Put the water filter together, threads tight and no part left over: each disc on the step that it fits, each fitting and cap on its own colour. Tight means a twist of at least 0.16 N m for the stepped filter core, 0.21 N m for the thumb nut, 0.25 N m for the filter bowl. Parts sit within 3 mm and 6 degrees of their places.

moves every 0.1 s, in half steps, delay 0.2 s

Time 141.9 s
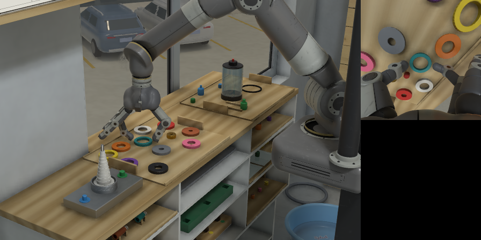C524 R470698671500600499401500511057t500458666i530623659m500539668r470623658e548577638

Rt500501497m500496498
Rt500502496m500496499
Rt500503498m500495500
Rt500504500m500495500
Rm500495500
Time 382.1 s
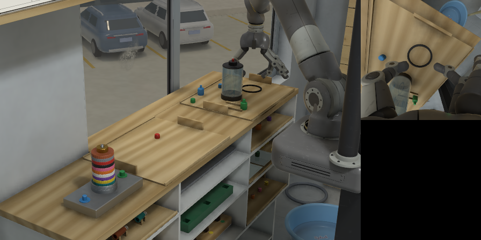C524 R571688797500600500598500483071t500454669i530624657m500549672r470625657e575584706

Rt500485497m500513498
hold
hold
R500502500t500506500m500491500
R500506498t500511500m500488500
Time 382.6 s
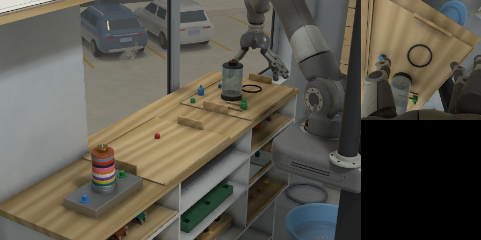C524 R571688797500600500598500483152t500409677i530624657m500590678r470625657e575584706

R500508498t500511500m500489500
R500510498t500509499m500490499
R500512498t500507499m500489499
R500512498t500507499m500489499
R500514498t500507500m500488500
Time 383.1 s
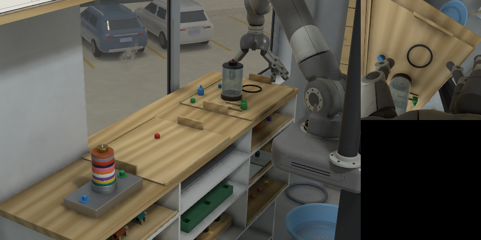C524 R571690797500600500598500483132t500420677i530624657m500576678r470625657e574584706

R500514500t500507500m500487501
R500514500t500507500m500487501
R502512500t500508500m500488500
R502510498t500509500m500489500
R500506498t500509500m500495500
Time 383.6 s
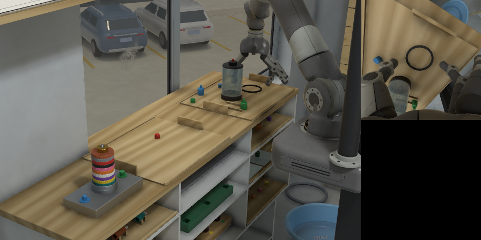C524 R571694797500600500598500483104t500430676i530624657m500557678r470625657e574585707

Rt500510500m500495500
R500502500t500510500
Rt500510500
R500500500t500509500m500499500
Rt500503500i500499502m500491499r500498501
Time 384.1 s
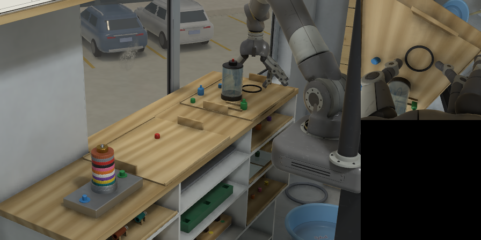C524 R571695797500600500598500483081t500442676i530624657m500547678r470625657e574585707

Rt500502500i500501500m500500499r500501500
Rt500504499i500499501m500495499r500500501
R500496500t500503500i500500499m500504501r500501499
R500492500m500503501
R500492500t500501500i500505496
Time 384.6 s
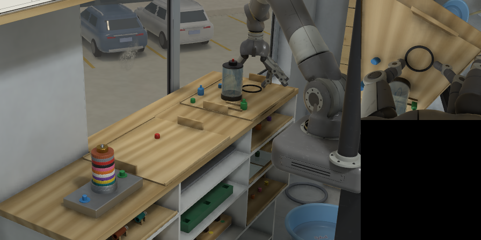C524 R571695797500600500598500483070t500449676i530625657m500543677r470625657e574586707

R500492500i500505496
Rr500503497
Rr500503497
Rr500503497
Rr500503497
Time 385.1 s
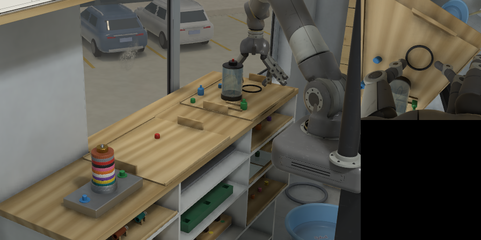C524 R571693797500600500598500483070t500452676i530624658m500545678r470619662e574585707

Rm500501500r500505496
Rt500493502m500507501
Rt500479504m500521503
Rt500465502m500530502r500505495
Rt500462498m500537498
Rt500475498r500503497
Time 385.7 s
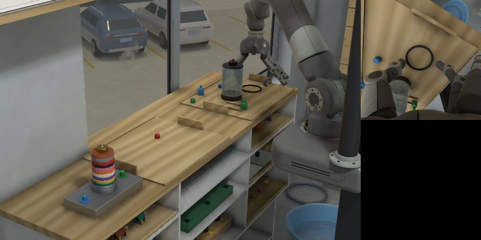C524 R571693797500600500598500483084t500446678i530625657m500553680r470622660e574585707

Rt500488498m500515497r500503497
Rt500493498r500503497
Rt500496498r500503497
Rt500501498m500496500r500504496
Rt500511499m500488500
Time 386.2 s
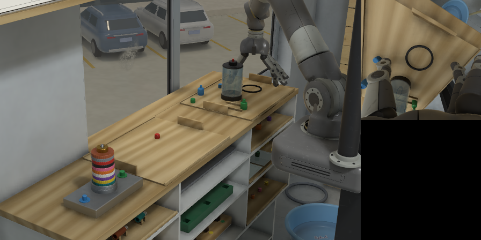C524 R571693797500600500598500483152t500410677i530625657m500590678r470620661e574585707

Rm500488500
Rt500510499m500489499
Rt500508500m500489500
Rt500508500m500489500
Rt500507500m500488500
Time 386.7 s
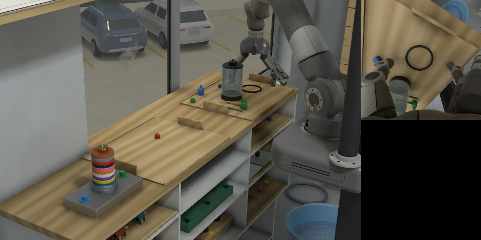C524 R571693797500600500598500483134t500419676i530625657m500577678r470620661e574585707

Rt500507500m500488500
Rt500507500m500488500
Rt500508500m500488500
Rt500508500m500488500
Rt500509499m500488496
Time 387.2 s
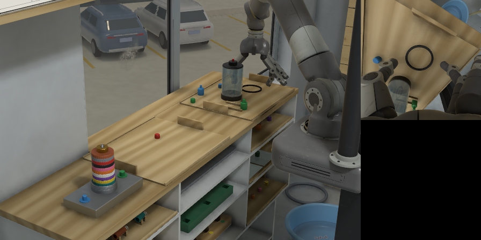C524 R571693797500600500598500483104t500430676i530625657m500558678r470620661e574585707

Rt500509500m500495500
Rt500510500m500495496
Rt500510500
Rt500510500
Rt500510495
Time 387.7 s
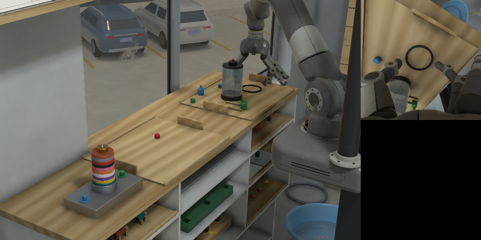C524 R571693797500600500598500483082t500441676i530625657m500546676r470620661e574585707

Rt500502500i500499501m500495499
Rt500508500i500496503m500486497r500502498
Rt500503500i500499500m500497499r500505496
Rt500510498i500497502m500493499r500502498
Rt500512497i500492506m500491498r500498501
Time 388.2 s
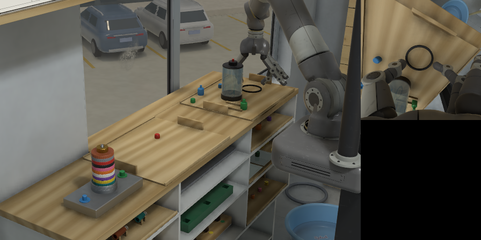C524 R571693797500600500598500483064t500451675i530624658m500538673r470619662e574585707

R502502500t500499496i500502498m500508501r500505496
Ri500504497r500503497
R502504500500500498500r500506495
R500506500t500496500r500505496
R498506500r500507494
